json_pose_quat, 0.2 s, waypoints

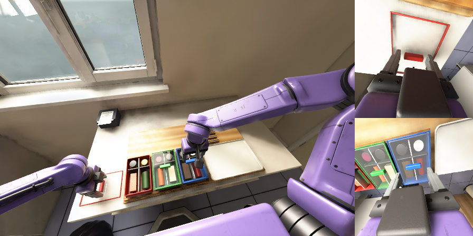R 345 -130 137, 0 0 -100, -1 -100 0, 68. L 341 299 25, 0 0 -100, -100 1 0, 68. Base. Camera 128 -16 637, 67 -14 -73, -21 -98 0
{"right": {"position": [0.345, -0.130, 0.137], "rotation": [0.000, 1.000, -0.005, 0.000], "gripper": 0.068}, "left": {"position": [0.341, 0.299, 0.025], "rotation": [0.000, 0.704, -0.710, -0.001], "gripper": 0.068}, "base": [0.000, 0.000, 0.000]}

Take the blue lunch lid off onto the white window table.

{"right": {"position": [0.346, -0.129, 0.111], "rotation": [0.000, 1.000, -0.001, 0.000]}, "left": {"position": [0.341, 0.298, 0.039]}, "base": [0.000, 0.000, -0.001]}
